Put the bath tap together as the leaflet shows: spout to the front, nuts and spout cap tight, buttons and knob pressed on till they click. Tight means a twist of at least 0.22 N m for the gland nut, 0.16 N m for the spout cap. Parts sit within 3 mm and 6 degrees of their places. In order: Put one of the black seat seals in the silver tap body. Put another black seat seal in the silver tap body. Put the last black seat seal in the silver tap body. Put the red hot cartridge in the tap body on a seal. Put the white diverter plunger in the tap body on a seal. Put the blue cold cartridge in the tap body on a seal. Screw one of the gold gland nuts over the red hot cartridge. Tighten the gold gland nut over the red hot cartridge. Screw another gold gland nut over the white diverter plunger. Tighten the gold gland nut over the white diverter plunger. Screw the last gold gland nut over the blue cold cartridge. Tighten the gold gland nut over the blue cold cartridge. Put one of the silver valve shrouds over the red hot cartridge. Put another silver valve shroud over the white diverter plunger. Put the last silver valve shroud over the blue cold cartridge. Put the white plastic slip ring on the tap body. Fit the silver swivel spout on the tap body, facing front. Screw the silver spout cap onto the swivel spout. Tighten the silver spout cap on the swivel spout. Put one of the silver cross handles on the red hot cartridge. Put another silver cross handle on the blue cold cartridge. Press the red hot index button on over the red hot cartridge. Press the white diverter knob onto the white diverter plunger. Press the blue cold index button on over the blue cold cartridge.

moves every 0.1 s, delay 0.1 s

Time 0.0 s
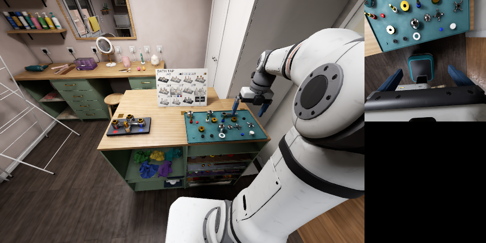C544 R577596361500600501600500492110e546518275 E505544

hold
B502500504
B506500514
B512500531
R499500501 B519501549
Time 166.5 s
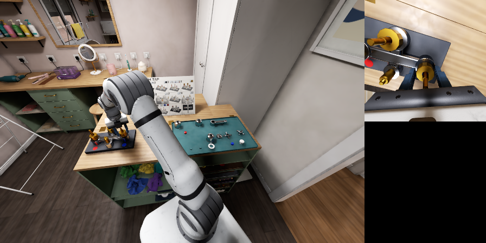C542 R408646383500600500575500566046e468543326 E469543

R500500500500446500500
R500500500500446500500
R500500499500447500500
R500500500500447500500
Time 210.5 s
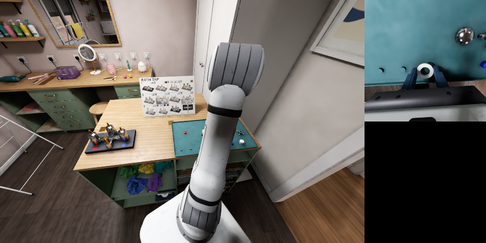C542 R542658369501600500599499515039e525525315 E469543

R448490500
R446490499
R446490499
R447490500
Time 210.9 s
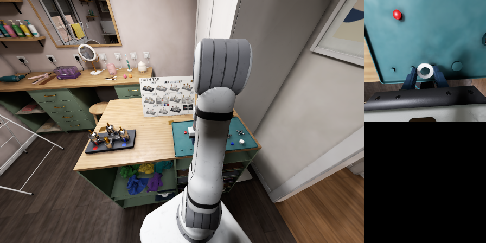C542 R522654369501600500599499515039e518523311 E469543

R447490501
R447490500
R446490500
R446490500
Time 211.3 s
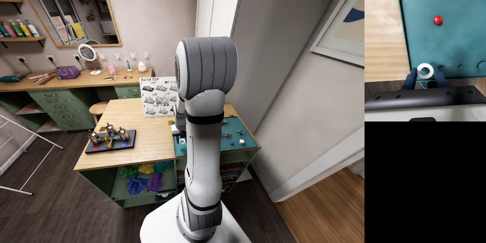C542 R499650369501600500599499515039e510522308 E469543

R446490500
R446490501
R446490501500500500500
R446490500
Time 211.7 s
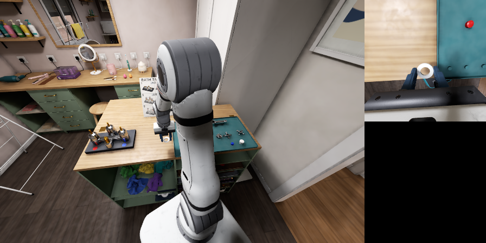C542 R472645369500600500599500515039e501523308 E469543

R446490500
R446490501
R446491501
R446491500
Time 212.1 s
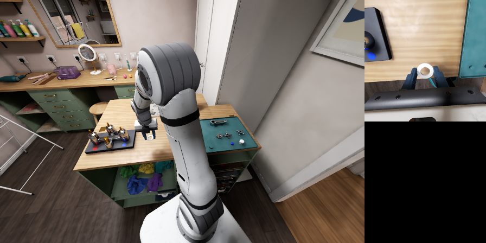C542 R452641369501600500599499515039e494525310 E469543

R447490500
R447490500
R446490500
R446490500
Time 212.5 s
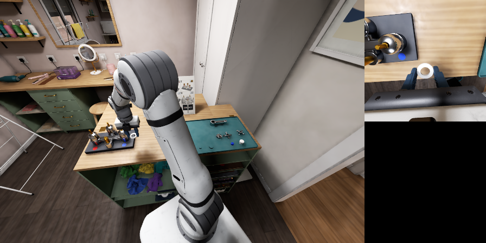C542 R428637369501600500599499515039e483529312 E469543

R447490501
R448491501
R451491500
R456493500
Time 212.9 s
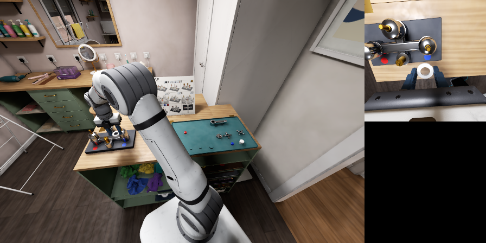C542 R405632369501600500599499515039e471536316 E469543

R467502500
R479510500
R489512500
R497509500
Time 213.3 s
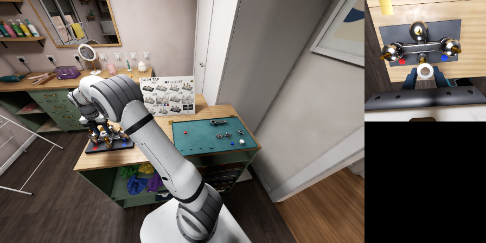C542 R390633369501600500599500515039e461543318 E469543

R500505500
hold
hold
R500510500
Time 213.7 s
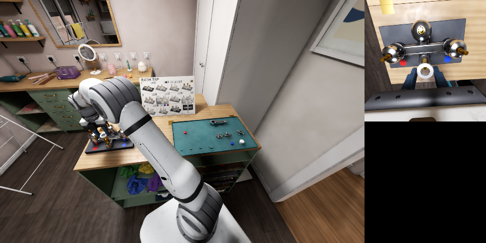C542 R389635369500600500599500515039e460545319 E469543

R500519500
R500519500
R501513499
R501506499
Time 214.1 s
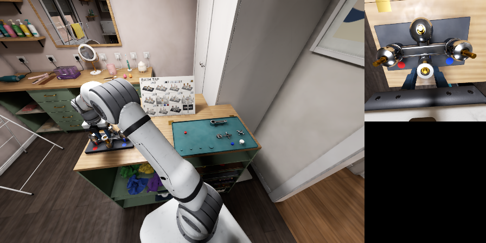C542 R389642369500600500599500515039e459546320 E469543

R500502500
hold
hold
R500508500
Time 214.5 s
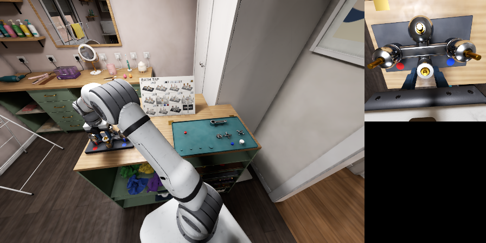C542 R389643369500600500599500515039e458547320 E469543

R500516500
R500517500
R500511500
R500505500
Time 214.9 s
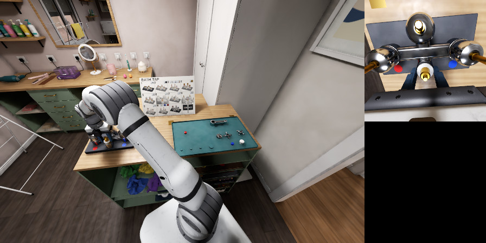C542 R389649369500600500599500515039e457549321 E469543

hold
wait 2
R500500499500500500514
hold
R500499500
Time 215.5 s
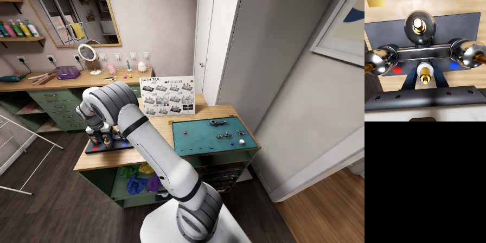C542 R389650369500600500599500515039e457549321 E469543

hold
hold
hold
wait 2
R500485500
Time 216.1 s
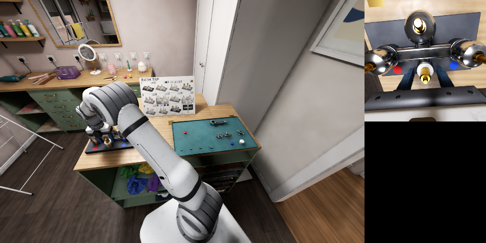C542 R389650369500600500599500515053e457549321 E469543

R501468500
R505454501500499500500
R512452503500497500500
R528465509500493500500
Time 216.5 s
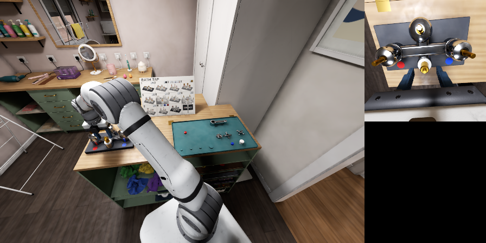C542 R390635370500600500599500517053e462543318 E469543

R544483513500489500500
R552497516500487500500
R553504516500486500500
R553507516500486499500
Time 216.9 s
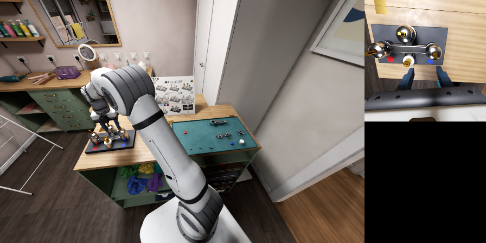C542 R406629374499600500595500530053e472536317 E469543

R554507516500486499500
R554507516500486500500
R553507515500486500500
R553507515500486499500
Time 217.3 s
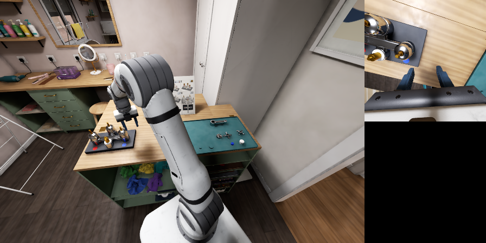C542 R430632382499600500587500550053e484531318 E469543

R553508516500486499500
R554508516500486500500
R554507516500486500500
R553507516500486499500
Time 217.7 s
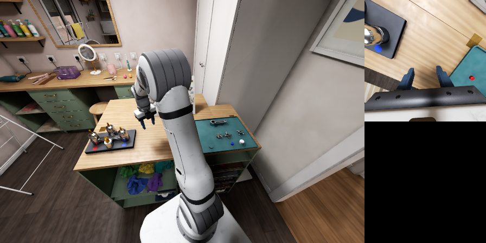C542 R453635388499600500574500567053e493529319 E469543

R553507516500486499500
R553507516500486500500
R553507516500486500500
R553508516500486499500
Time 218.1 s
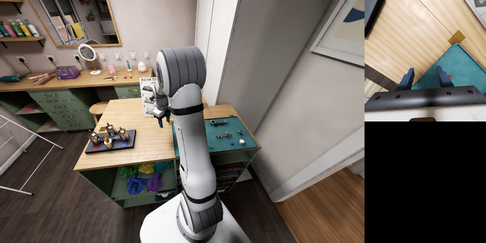C542 R477638395499600500558500581053e502528322 E469543

R553508517500486499500
R553507517500486500500
R553508516500486500500
R553508516500486500500
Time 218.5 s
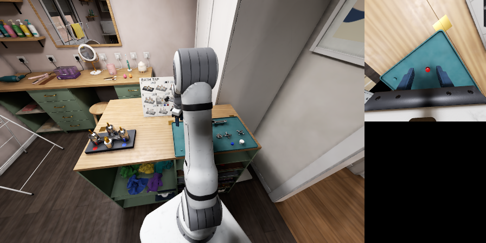C542 R503642403499600500537501593053e512531329 E469543

R553507517501486500500
R554507517501486499500
R554508517500486499500
R553508517500486500500
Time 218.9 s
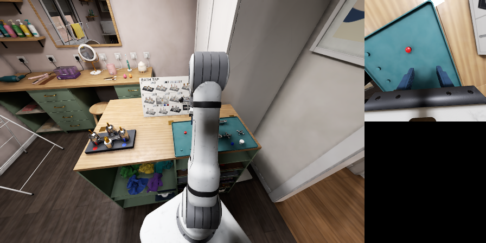C542 R524645410499600500519500598053e519533333 E469543

R552508516500486500500
R549507515501487499500
R545506514501488499500
R536506511500491500500
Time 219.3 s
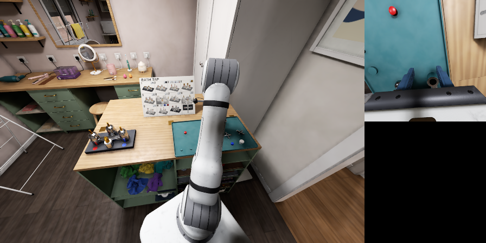C542 R546649417500600500498500600053e530540340 E469543

R527507508500493500500
R515509505
R506509502
hold
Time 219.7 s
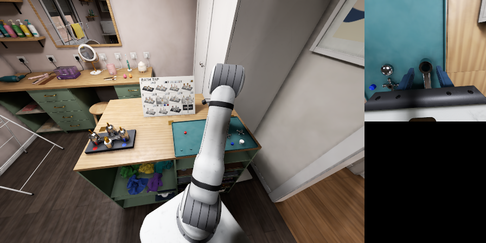C542 R559653420500600500488500599053e536545345 E469543

R500501500
hold
hold
R499510500500499500500
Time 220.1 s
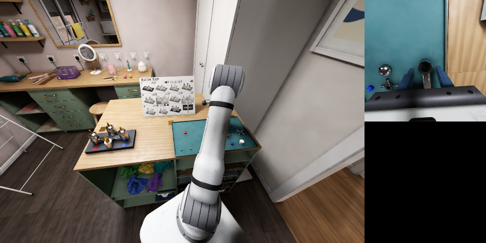C542 R559653420500600500488500599053e536545345 E469543

R499518499
R500520500
R500515500
R500508500
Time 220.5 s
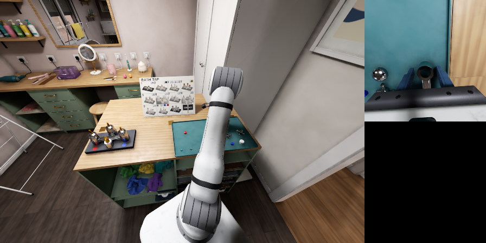C542 R559661420500600500487500599053e537548348 E469543

R500503500
hold
R500500500500500500476
hold
hold
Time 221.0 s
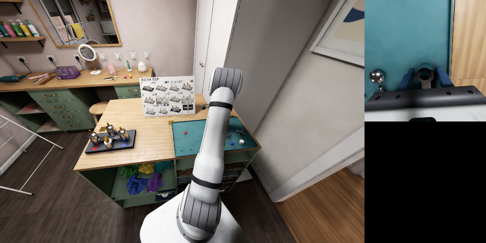C542 R559662420500600500487500599053e537548348 E469543

hold
hold
hold
hold
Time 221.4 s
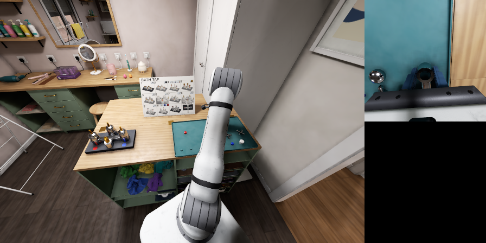C542 R559662420500600500487500599038e537548348 E469543

hold
R491491497500503500500
R480484493500506500500
R465482489500509499500
R455484486500511499500
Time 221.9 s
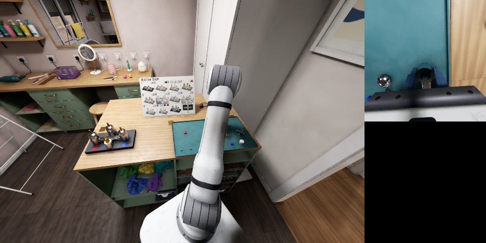C542 R550657418500600500495500600037e532544345 E469543

R450486485500512500500
R449486484500513500500
R449487484500513500500
R449487484500513500500
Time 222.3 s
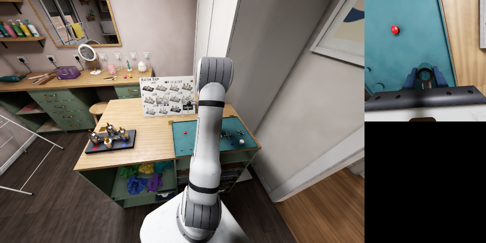C542 R528651411500600501514499599037e521536337 E469543

R449487484500513500500
R449487484499513500500
R449487484499513500500
R449487485500513500500
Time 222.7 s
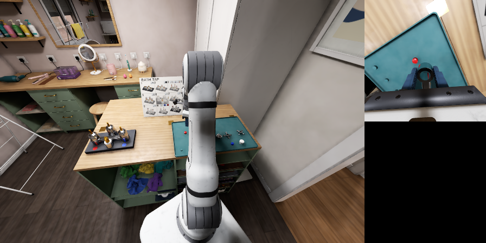C542 R509647405500600500532500595037e514532332 E469543

R449487485500513500500
R449487484500513500500
R449487485500513500500
R448486485500513500500
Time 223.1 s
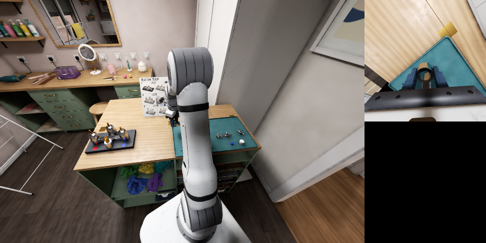C542 R486641398500600500550500587037e506529325 E469543

R448487485500513500500
R449487485500513500500
R449487485500513500500
R448486485500513500500
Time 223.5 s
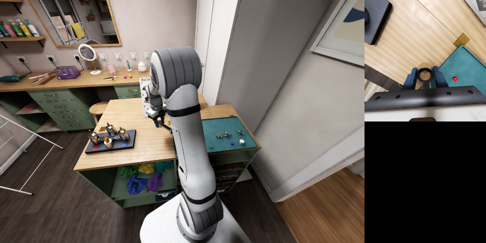C542 R461635391500600501568499573037e496528319 E469543

R448487485499513500500
R449487485499513500500
R449487485500513500500
R449487485500513500500
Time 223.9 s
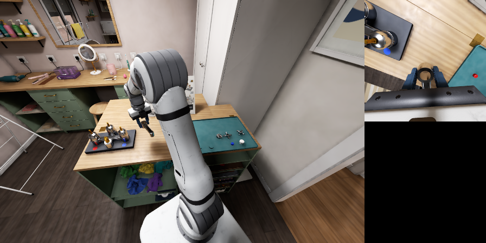C542 R439630384500600500581499558037e488529317 E469543

R448488485500513500500
R448488485500513500500
R449487485500513501500
R449487485500513501500
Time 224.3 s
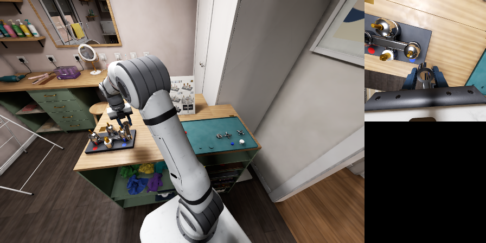C542 R419625378501600500590499543037e480532316 E469543

R449488485500512500500
R450491485500512500500
R456503486500511500500
R466515489500509500500
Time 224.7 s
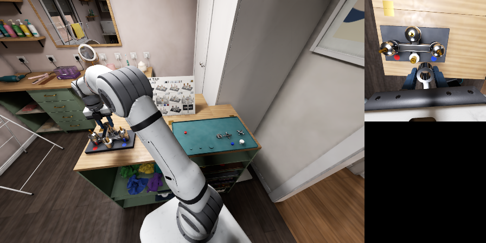C542 R397621372500600501597499525037e469537316 E469543

R480523494500505501500
R492524498500502501500
R499518499
R500511500
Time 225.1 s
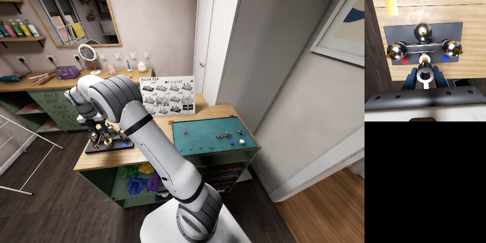C542 R389632369500600501598500518037e461544318 E469543

R501505500
R501501500499500500500
hold
hold
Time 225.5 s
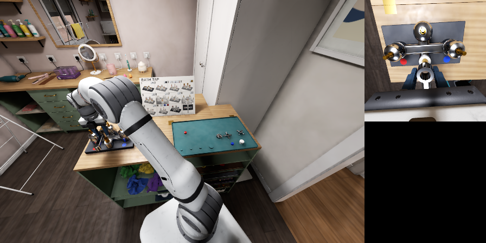C542 R389634369500600500598500519037e461544318 E469543

R500509500
R500518499
R500518499
R501512500
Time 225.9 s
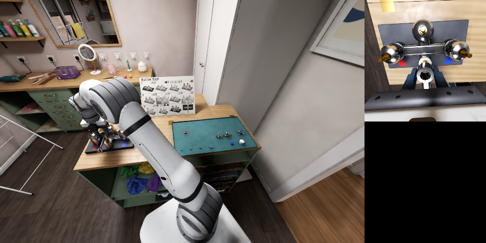C542 R389639369500600500598500518037e459546319 E469543

R501505500
R500501500
hold
hold
R500506499
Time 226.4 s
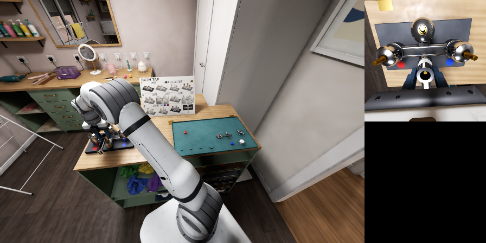C542 R389641369500600500598500519037e459546320 E469543

R500513499
R500514500
R500509500
R501504500
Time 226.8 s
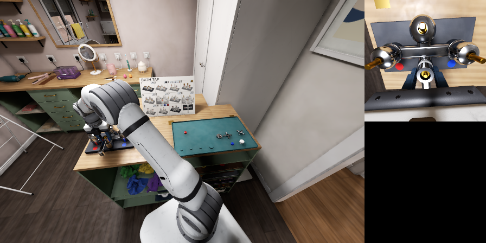C542 R389646369500600500598500519037e457548320 E469543

hold
hold
R500499499
R500500499500500500514
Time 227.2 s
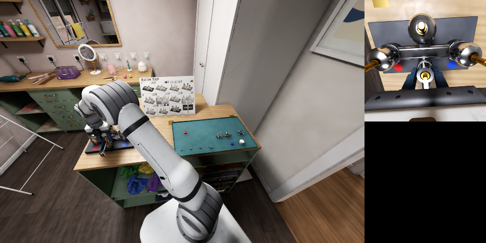C542 R389647369500600500598500518037e457548321 E469543

R500500499500500500513
hold
hold
hold
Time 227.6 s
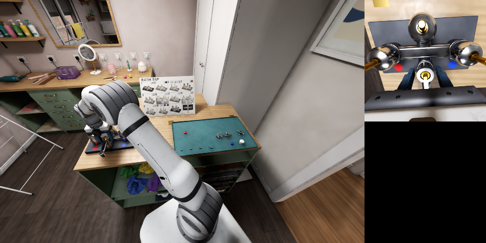C542 R389647369500600500598500519050e457548320 E469543

hold
R501485500
R503470501500499500500
R514461502500496500500
R527464503500492500500
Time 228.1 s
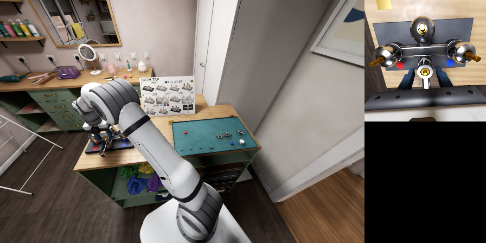C542 R390639369500600500598500520050e462544319 E469543

R541478505500487500500
R551495505499484500500
R554505506499483500500
R554507507500483500500
